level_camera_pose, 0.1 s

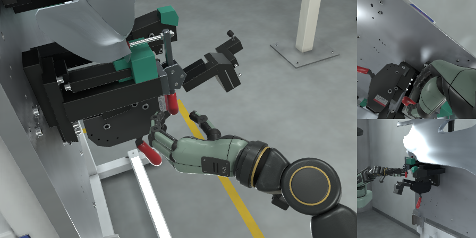R -36 408 445, -32 0 95, -95 0 -32, 40, tips 15 20 124, 21 75 125, 4 76 125, -12 76 121. Camera 1701, -6 67 74, 100 9 0
R491602361468500595405500468040t500500500i500500500m500500500r500500500

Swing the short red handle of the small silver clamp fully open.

R490602365468500595405500468039i500499500m500498500r500498500
